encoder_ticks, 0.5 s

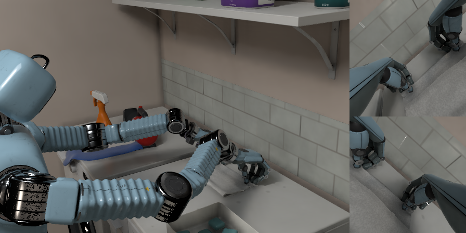R joints 79 23 -47 54 32 -57 41, 786 -12 18, 0 0 -100, 99 11 0, 0, tips 16 77 127, 25 94 127, 6 94 127, -11 90 122, -28 93 107. L joints 68 38 -38 64 41 -56 27, 781 156 18, 1 -1 -100, -99 11 -1, 0, tips 16 -80 126, 25 -97 127, 6 -97 127, -11 -91 122, -28 -94 106. Torso joints 305. Camera 22 -982 695, 43 84 -34, 88 -47 -6
2942,2306,1516,2665,2416,1394,2509,0,16,77,127,25,94,127,6,94,127,-11,90,122,-28,93,107,2826,2484,1616,2782,2509,1413,2360,0,16,-80,126,25,-97,127,6,-97,127,-11,-91,122,-28,-94,106,305

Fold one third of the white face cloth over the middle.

2935,2318,1518,2699,2404,1383,2525,0,17,86,124,25,90,127,6,91,127,-11,90,122,-28,93,106,2820,2494,1620,2810,2498,1401,2378,0,17,-86,124,24,-93,126,6,-94,127,-11,-91,122,-28,-94,106,305
